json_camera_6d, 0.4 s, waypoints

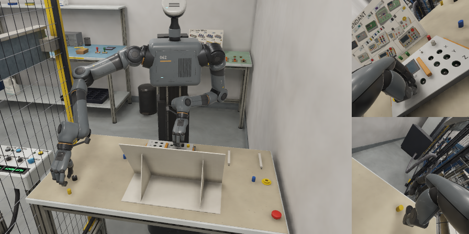R -471 277 1204, 0 89 45, -18 45 -88, 14, tips 17 25 108, 26 67 109, 6 43 75, -13 40 66. L 7 141 1509, 0 89 46, 18 -45 88, 6, tips 17 -34 123, 24 -57 124, 6 -55 124, -14 -42 57. Camera 863, 0 -89 -45
{"right": {"position": [-0.471, 0.277, 1.204], "rotation": [0.984, 0.077, -0.159, -0.177, 0.445, -0.878], "gripper": 0.014, "thumb": [0.017, 0.025, 0.108], "index": [0.026, 0.067, 0.109], "middle": [0.006, 0.043, 0.075], "ring": [-0.013, 0.040, 0.066]}, "left": {"position": [0.007, 0.141, 1.509], "rotation": [-0.984, -0.081, 0.157, 0.176, -0.449, 0.876], "gripper": 0.006, "thumb": [0.017, -0.034, 0.123], "index": [0.024, -0.057, 0.124], "middle": [0.006, -0.055, 0.124], "ring": [-0.014, -0.042, 0.057]}}

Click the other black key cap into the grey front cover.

{"right": {"position": [-0.470, 0.277, 1.204], "rotation": [0.984, 0.077, -0.159, -0.176, 0.445, -0.878], "gripper": 0.014, "thumb": [0.017, 0.025, 0.108], "index": [0.026, 0.067, 0.109], "middle": [0.006, 0.044, 0.074], "ring": [-0.013, 0.040, 0.066]}, "left": {"position": [0.006, 0.146, 1.511], "rotation": [-0.984, -0.081, 0.156, 0.176, -0.449, 0.876], "gripper": 0.000, "thumb": [0.019, -0.059, 0.113], "index": [0.023, -0.046, 0.120], "middle": [0.006, -0.040, 0.115], "ring": [-0.013, -0.043, 0.057]}}
